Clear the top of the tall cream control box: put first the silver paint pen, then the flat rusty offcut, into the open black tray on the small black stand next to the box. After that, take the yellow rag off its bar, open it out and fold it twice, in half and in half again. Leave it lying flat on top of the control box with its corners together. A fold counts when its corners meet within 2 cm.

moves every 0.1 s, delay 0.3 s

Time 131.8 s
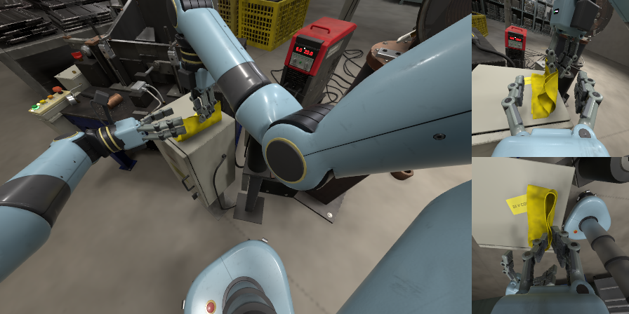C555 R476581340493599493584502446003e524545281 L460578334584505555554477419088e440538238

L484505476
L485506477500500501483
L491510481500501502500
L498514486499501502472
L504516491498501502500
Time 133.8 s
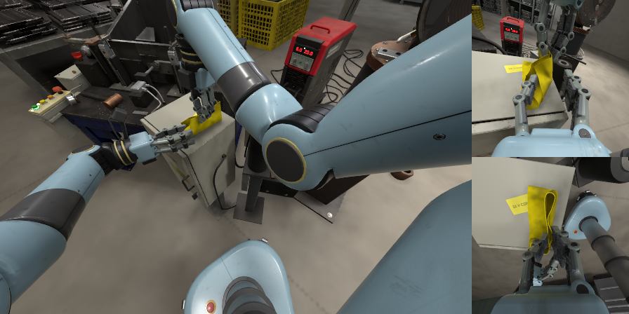C555 R476581340493599492584502446003e524545281 L465587329584510554554477419054e444540235

L494493504500498498500
L494492504500498499521
L494492504
L494492504500499499513
L495494503500499499500
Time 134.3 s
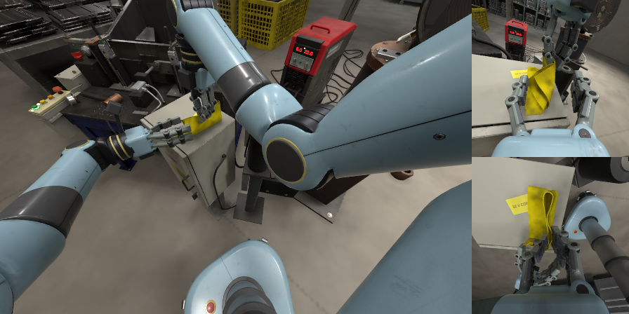C555 R476581340493599493584502446003e524545281 L462582332582508557557475422085e444541235

L496496502500499499500
hold
hold
hold
hold
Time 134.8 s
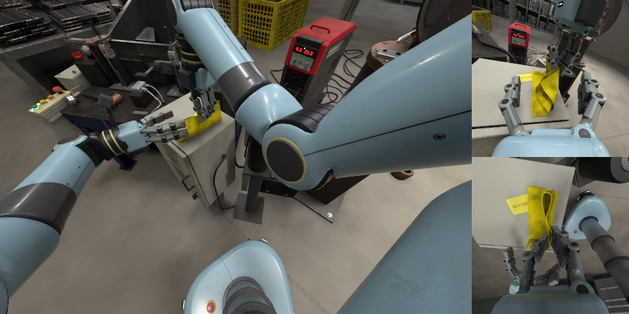C555 R476581340493599493584502446003e524544281 L460579334581507558558474423098e442540235

hold
R500499500 L500506497501500502500
R500499501 L499512496502500503493
R499499501500501500500 L499514495502500503500
R499499501 L500512496502501502480
R499498500501501500500 L502509496502501502500
R499498500501501499500 L503505497501501502486
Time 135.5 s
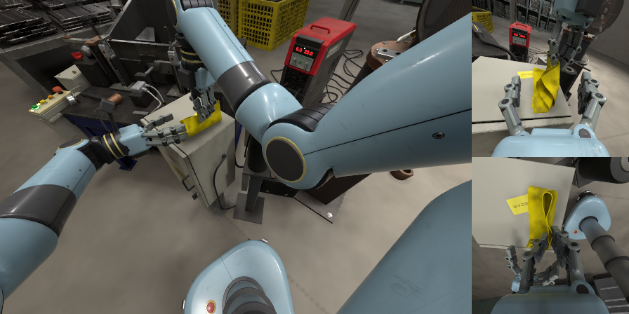C555 R476581340493599493584502445003e524544281 L460584332581508558559478422091e441540235

R499499500 L504502498500501501500
R499499501500501500500 L503501499500501500483
R499499501500501500500 L502500499501502500500
R499498501 L503500498501502500476
R499498500500501499500 L503499498
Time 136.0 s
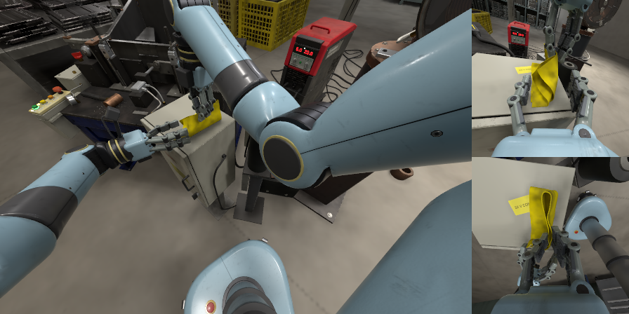C555 R475580340494600493583502444003e523544282 L461587331582509557557480421063e441539237

R499498500 L503499498501501500483
R499499501501501500500 L502498498
R499499501 L500498499501501500488
L500497498501501500500
R500498501500501500500 L500494498501501500491
